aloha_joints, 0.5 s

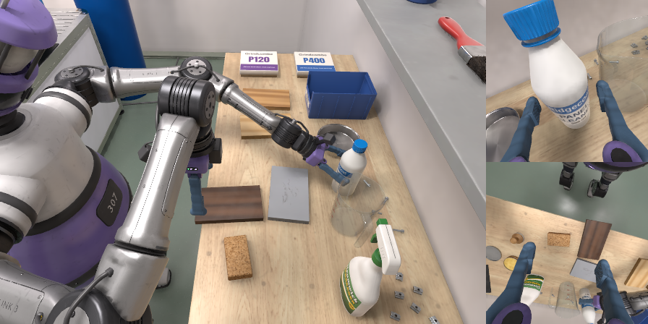R joints 104 20 -70 92 -75 114 -103, 438 -77 294, 0 0 -100, 0 100 0, 100. L joints 88 20 -107 53 44 -19 62, 821 154 94, 87 -24 -43, -26 -96 0, 94. Torso joints 248. Camera 532 -440 779, -2 66 -75, 100 3 0
[1.533, 0.341, -1.876, 0.923, 0.763, -0.327, 1.078, 0.94, 1.815, 0.350, -1.218, 1.600, -1.306, 1.990, -1.794, 1.00, 0.248]

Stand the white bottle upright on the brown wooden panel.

[1.542, 0.230, -1.990, 0.735, 0.949, -0.236, 0.999, 0.94, 1.813, 0.350, -1.218, 1.602, -1.307, 1.988, -1.793, 1.00, 0.249]
